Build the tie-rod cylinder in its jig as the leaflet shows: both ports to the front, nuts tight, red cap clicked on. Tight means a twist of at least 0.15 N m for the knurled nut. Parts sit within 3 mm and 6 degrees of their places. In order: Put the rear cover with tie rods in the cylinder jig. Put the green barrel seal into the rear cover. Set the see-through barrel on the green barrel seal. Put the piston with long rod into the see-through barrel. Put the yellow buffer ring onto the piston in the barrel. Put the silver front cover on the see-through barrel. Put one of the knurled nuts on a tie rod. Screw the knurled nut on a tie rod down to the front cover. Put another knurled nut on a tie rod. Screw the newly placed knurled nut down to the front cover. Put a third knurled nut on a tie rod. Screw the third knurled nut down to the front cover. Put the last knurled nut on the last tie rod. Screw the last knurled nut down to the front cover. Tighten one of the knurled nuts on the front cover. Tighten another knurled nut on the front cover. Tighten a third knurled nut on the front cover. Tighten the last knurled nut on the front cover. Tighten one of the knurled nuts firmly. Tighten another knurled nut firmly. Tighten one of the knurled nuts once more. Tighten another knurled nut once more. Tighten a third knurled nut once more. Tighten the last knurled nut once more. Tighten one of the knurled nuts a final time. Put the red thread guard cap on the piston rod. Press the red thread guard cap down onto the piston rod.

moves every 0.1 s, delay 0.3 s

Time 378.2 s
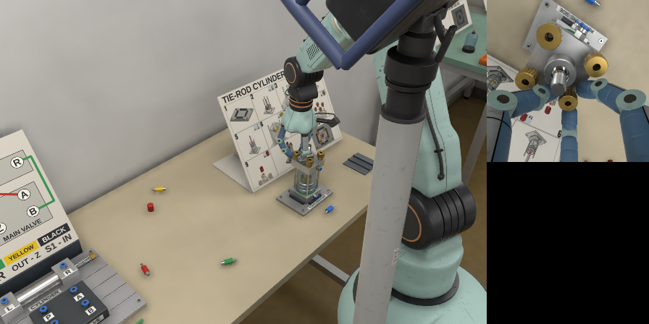C537 R533694506500600500430500428024t500480647i518509646m483511646e561573448

R500497500t500497500i502502500m497501500
R500494500
R500488500500501500500
R500482500t500501500m500500501
R500471500499501500500t500505498i494497498m506497498
R499460500t500502500i498499500m502499500
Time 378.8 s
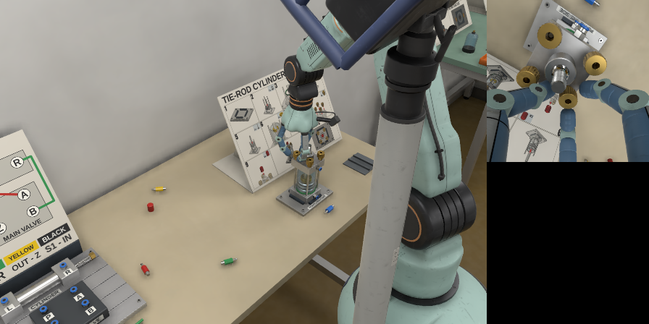C537 R533692506500600500430500429030t500477647i520511646m480511646e561572446

R501453498500502500500t500505498i494496498m507496497
R503449496500503500500t500498501i502501501m499501501
R506455494500503500500t500499501i502501501
R509466491t500498501
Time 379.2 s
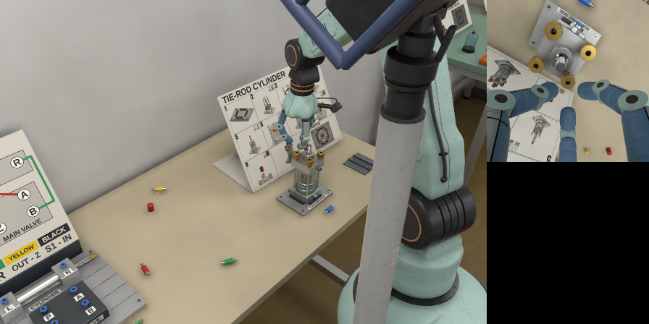C537 R533678506500600500429500430023t500480646i517510646m483510646e565568438

R511483489499501500500
R513500487499501500500m499500500
R512519488499502499500
R509534491500502499500
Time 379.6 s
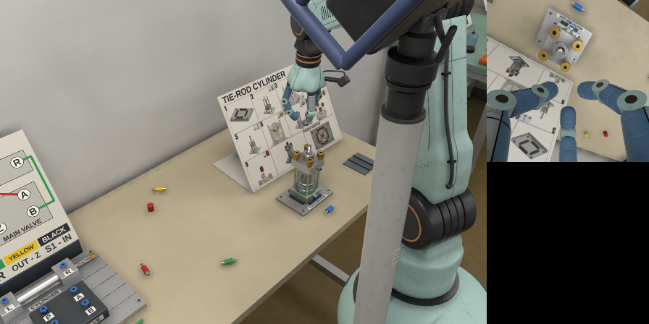C537 R536661502500600501426500432025t500479647i518510646m482510647e570564429

R506545495500502500500
R503551497500503500500
R501548498
R500538499500502500500
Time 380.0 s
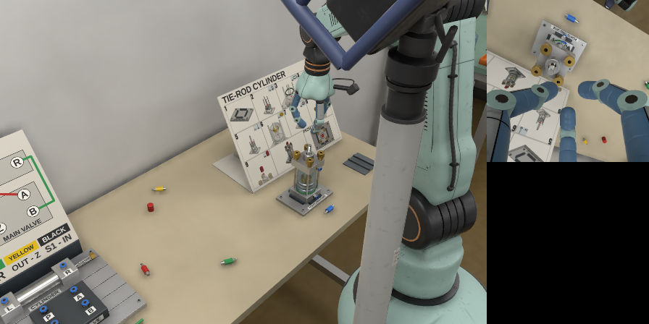C537 R540671498500600500425500434026t500479646i518510646m482510646e570564430

R500529500
R500520500
R500510500
R500503500
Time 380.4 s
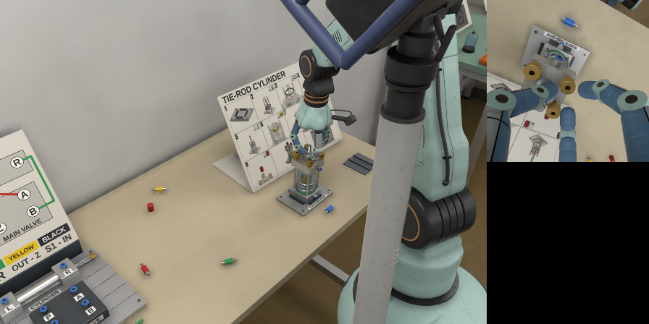C537 R541690497500600499422500437026t500479646i518510646m482510646e566568440

hold
Rt500504500i496498500m504498500
Rt500505500
Rt500508497i489494495m511494495
Rt500505500i496497500m504498500
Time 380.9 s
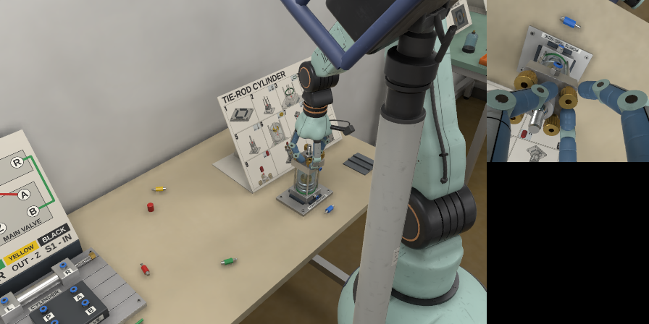C537 R541693497500600500422500437026t500479646i518510646m482510646e565569441

Rt500501500i499499500m501500500
Rt500509496i488493494m511494494
Rt500518490i478487485m522487485
R500501500t500522486i473484479m526485480
R500502500t500521487i474485480m525485481
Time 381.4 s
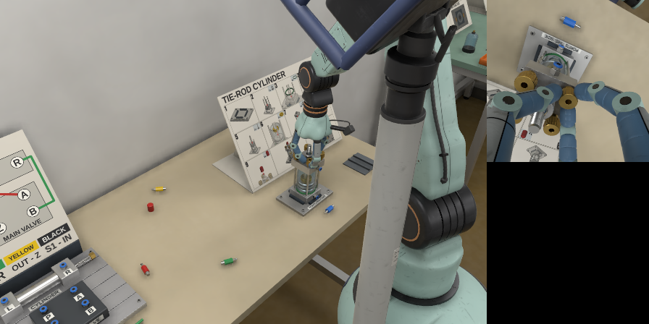C537 R541693497500600500422500437016t500484647i514508647m486508646e565569441

R500502500500505500500t500520488i474485481
R500502500500511500500
R500502500500513500500
R500501500500513500500
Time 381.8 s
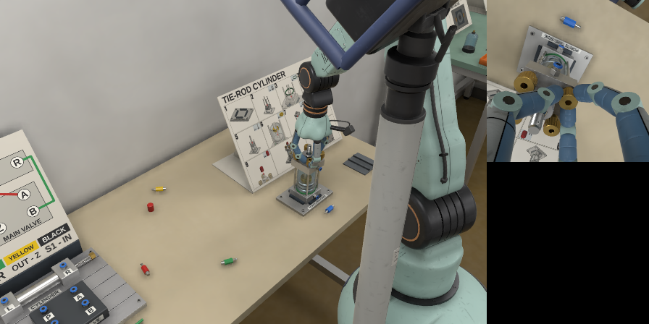C537 R541694497500600500422500438012t500486645i513507645m488507645e565569442

R500501500500514500500
R500501500500514500500
R500501500500514500500
R500501500500514500500
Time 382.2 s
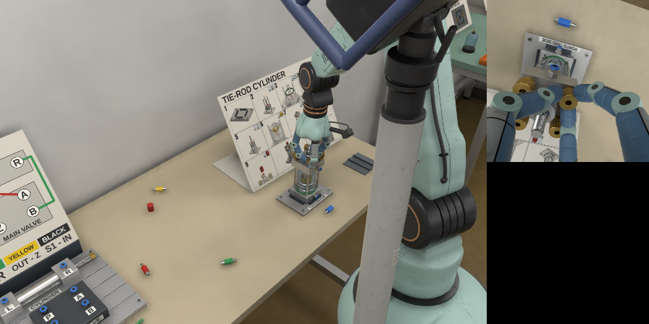C537 R541694497500600500410500456012t500486645i513507645m488507645e565569441

R500501500500509500500
R500501500500504500500
hold
R500501500500501500500
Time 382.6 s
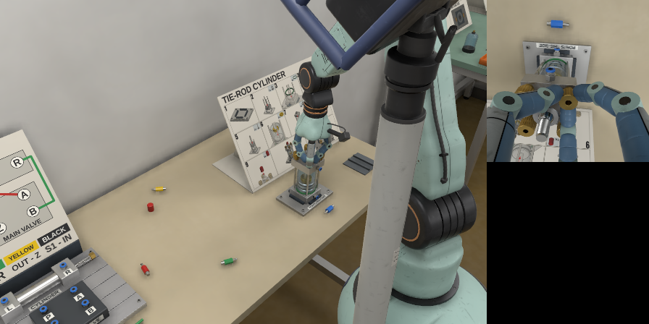C537 R541694497500600500404500472012t500486645i513507645m488507645e565569441

hold
hold
Rt500511494i485491491m514491491
Rt500501499i498499499m502499499
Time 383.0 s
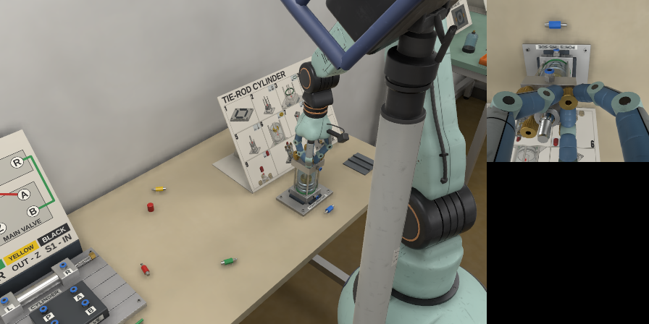C537 R541694497500600500403500474012t500486645i513507645m488507645e565569441

Rt500498500i501501500m499501500
Rt500497500i503502500m497502500
Rt500496500i503502500m497502500
hold
Rm496502501
hold
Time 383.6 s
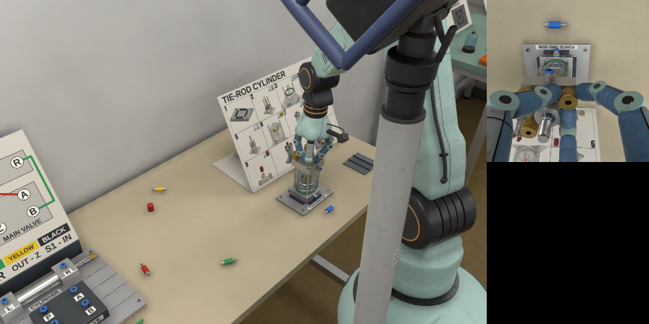C537 R541694497500600500403500474019t500482645i516509646m486508645e565569441

R500500500500495500500m496502501
R500499500500484500500m496502501
R500499501500475500500m496502501
R500499501500473500500m498501500
R500500500500478500500t500508501i492496501m507496501
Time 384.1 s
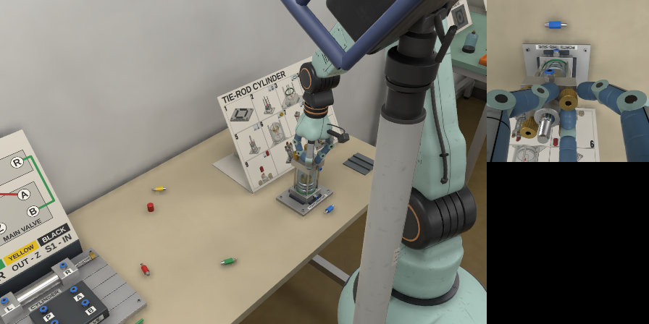C537 R541694497500600500405500468023t500480646i517510646m484509645e565569441

R500500500500488500500t500509501m508495501
Rt500503501i496498501m508495501
Rt500503498i495497497m503498498
Rt500512493i484490489m514492490
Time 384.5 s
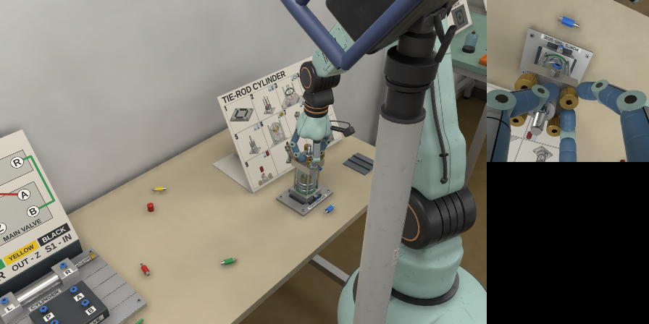C537 R541694497500600500422500438018t500484646i515509647m484509646e565569441

Rt500520489i475485482m523487483
R500500500t500516491i478488486m520489487
hold
hold
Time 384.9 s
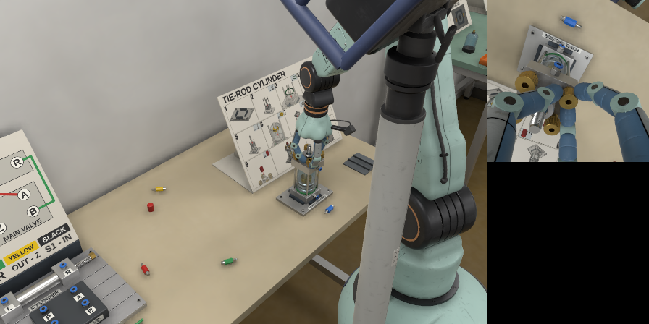C537 R541694497500600500423500437014t500486646i513507647m487508646e565569441

R500501500
R500501500500503500500
R500501500500508500500
R500502500500512500500t500515492m519488488
R499501500500514500500t500516491i477487485m520487486
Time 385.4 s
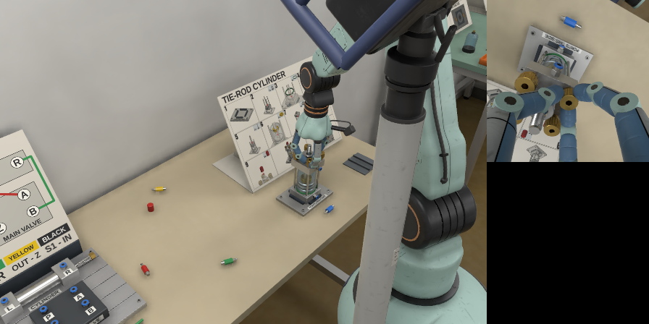C537 R541694497500600500422500437013t500487646i513508647m487508646e565569441

R499501500500514500500t500518490i475485483m523486484
R499501500500514500500t500521488i473484480m525485482
R500501500500514500500t500522487i471484479m526484481
R500501500500513500500
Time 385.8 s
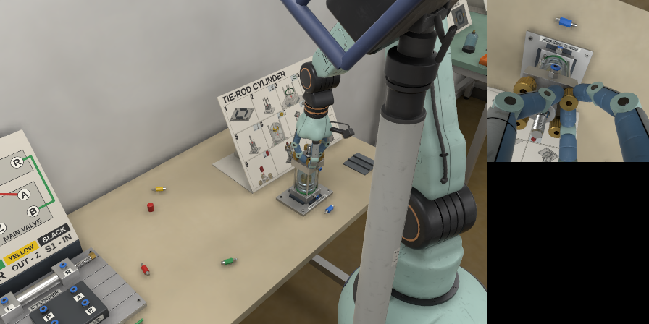C537 R541694497500600500411500454013t500487646i513507646m487508646e565569441

R499501500500511500500
R499501500500506500500
hold
R499501500500501500500
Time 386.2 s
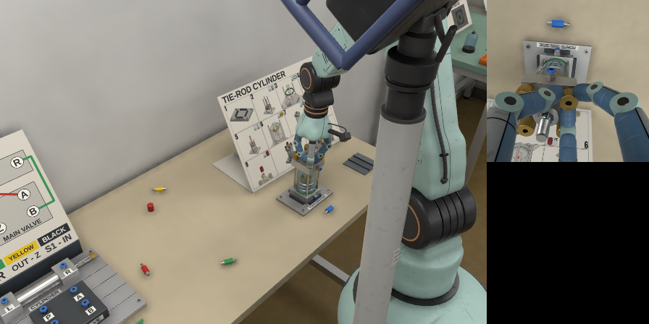C537 R541694497500600500405500470012t500487646i513507646m487507646e565569441

hold
hold
Rt500513494i483491490m515491491
Rt500501499i498499499m502499499
